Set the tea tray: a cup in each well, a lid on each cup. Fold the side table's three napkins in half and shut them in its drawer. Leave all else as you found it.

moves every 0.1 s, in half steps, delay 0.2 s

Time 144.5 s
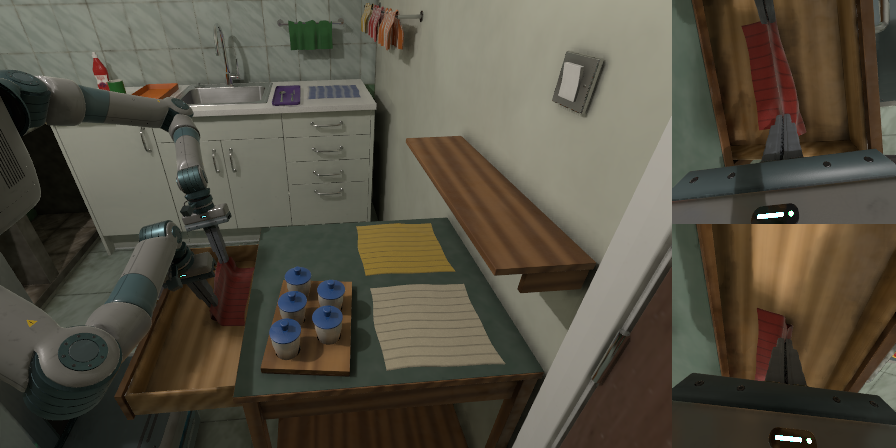C533 R416680435520595522403522492002e406613336 L412680480524595481403523492002e363590567

R469522496502500487500 L470522498502500490500
R469522496502500487500 L470522498502500490500
R470522495502500490500 L470522495502500490500
R473520495502500490500 L472522497502500490500
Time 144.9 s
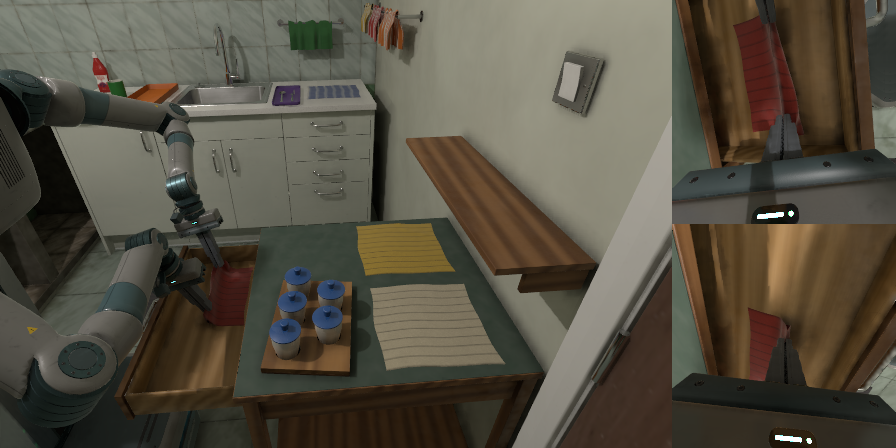C533 R411684435526594522405529492002e403618336 L407684480530594481404529493002e358594567

R476518495500500492500 L476520495502500490500
R484512498 L484512498
L490506498
hold
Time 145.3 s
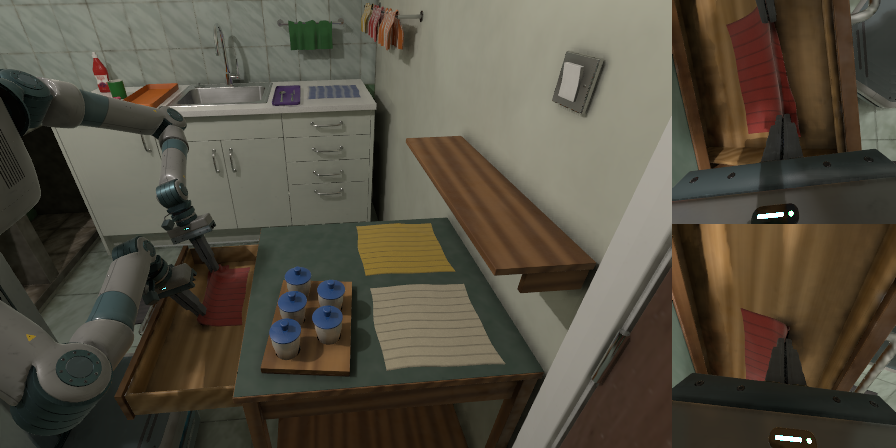C533 R407687435531592523406533492002e399621336 L403687480534592482406534493002e355598567

hold
R497498497501500499500
hold
hold
hold
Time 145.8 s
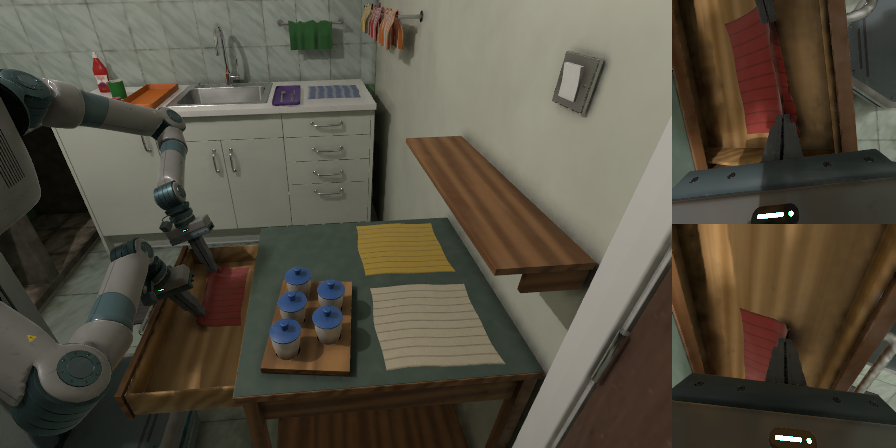C533 R407688435531592523406534492002e399622335 L403688480535592482406534493002e354598567

L499498499499500499514
L499498499499500499508
hold
hold
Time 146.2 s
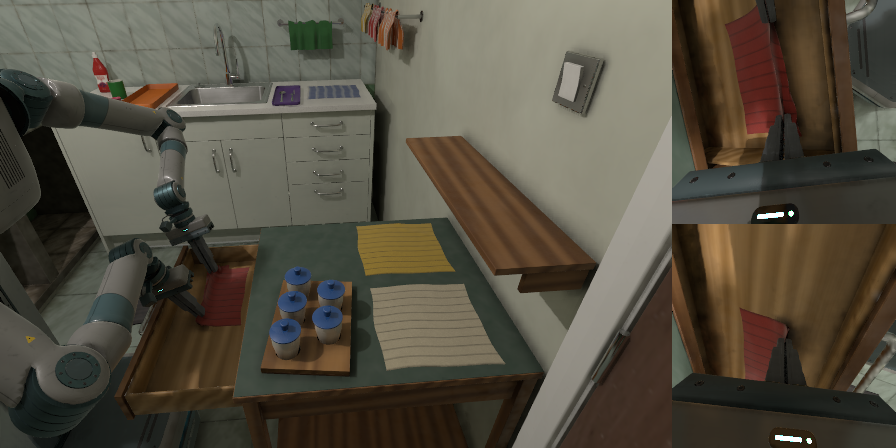C533 R407688435531592523406534492002e399622335 L403688480535592482406534493016e354598568

hold
hold
hold
L499498499503500500497
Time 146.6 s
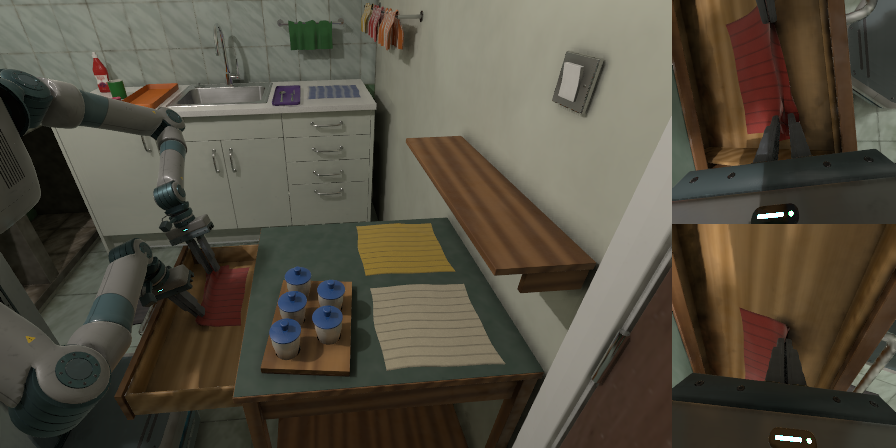C533 R407688435531592523406534492002e399622335 L403688480535592481406534493010e354598568

hold
L499498499500500500506
hold
hold
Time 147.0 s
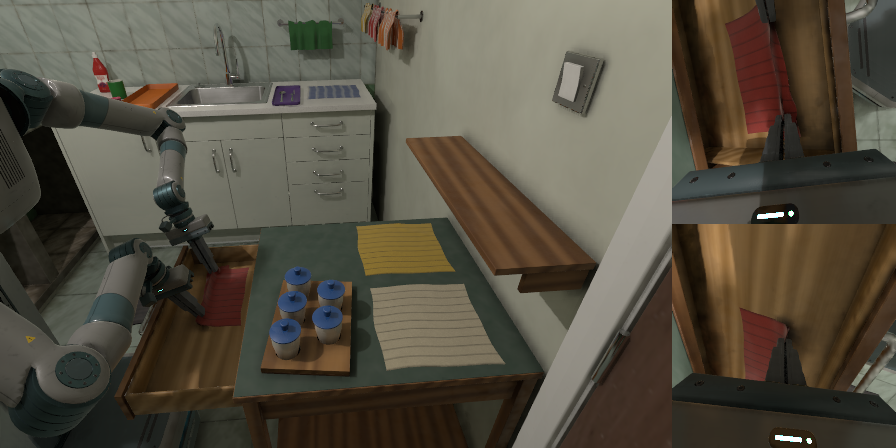C533 R407688435531592523406534492002e399622335 L403688480535592482406534493009e354598567

hold
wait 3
L497494500
L497492500
L494490500
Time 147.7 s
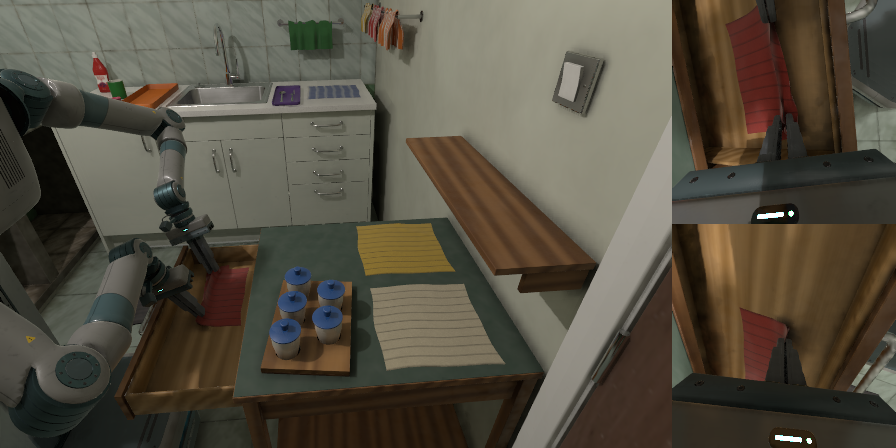C533 R407688435531592523406534492002e399622335 L403688480535592482406534493009e354598568

L496490498
L496492498
hold
hold
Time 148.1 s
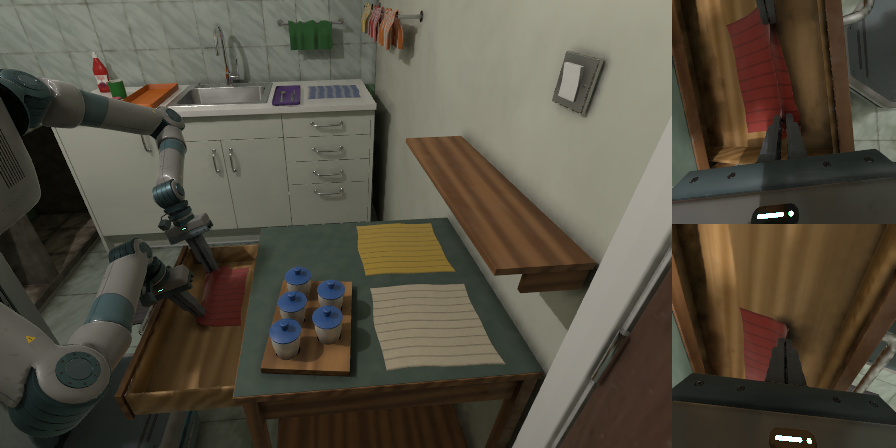C533 R407688435531592523406534492002e399622335 L402686480535592482406534493009e353597568

L499498499500500500495
L499498499500500500495
hold
L499498499501500499505
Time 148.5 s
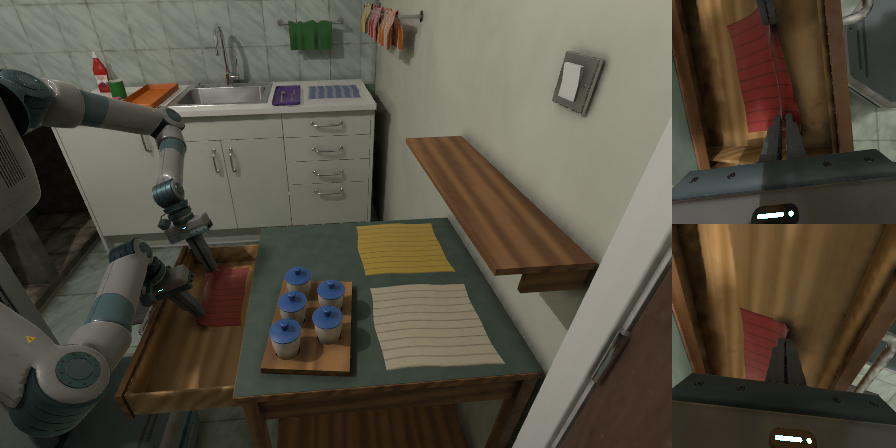C533 R407688435531592523406534492002e399622335 L402686480535592482406534493002e353597568

hold
hold
L499498499500500500495
hold
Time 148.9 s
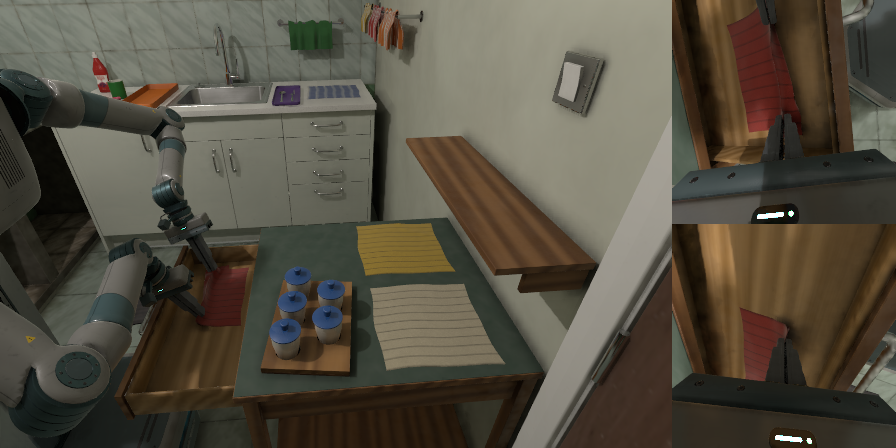C533 R407688435531592523406534492002e399622335 L402686480536592482407535493004e353597568

hold
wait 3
R496492498 L494492497
R492486497 L490488496
R487480498 L487482495
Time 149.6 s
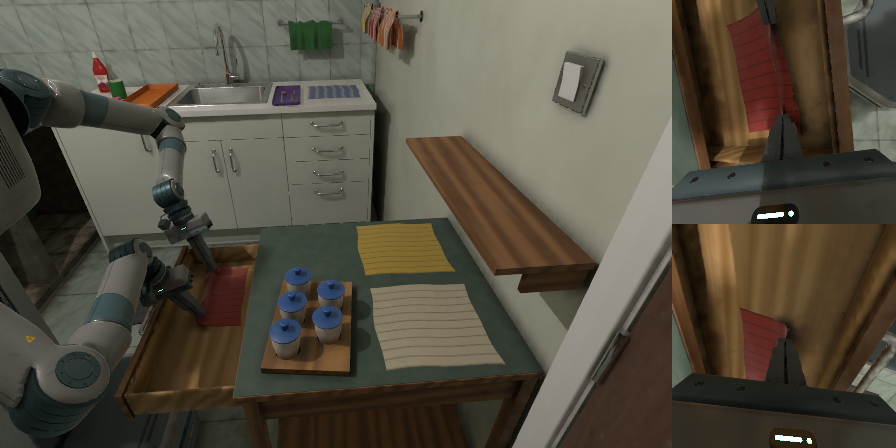C533 R406688435531592523406534492002e399622335 L402686480535592482406535493002e353597568

R483476497 L485480495
R482474498 L483478497
R482472498 L482476495
R483474500 L482478495
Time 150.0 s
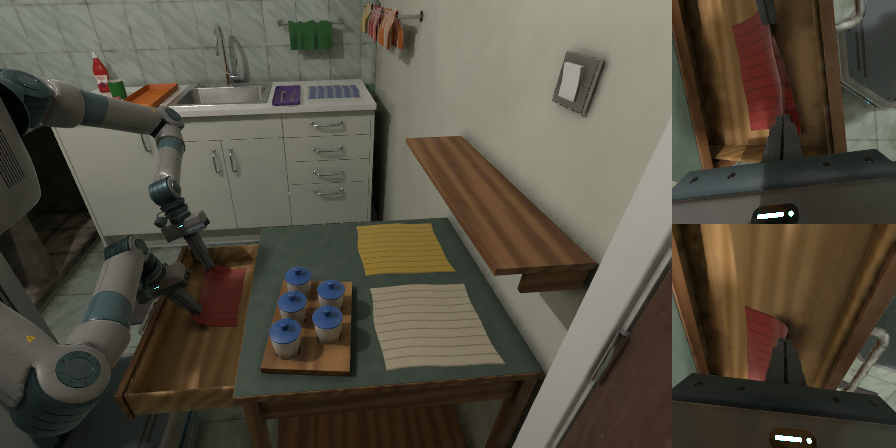C533 R404684434531592523406534492002e399621335 L400683479535592482406535493002e353596569

R484478498 L485480495
R489486500 L489486497
R493492498 L494492497
hold
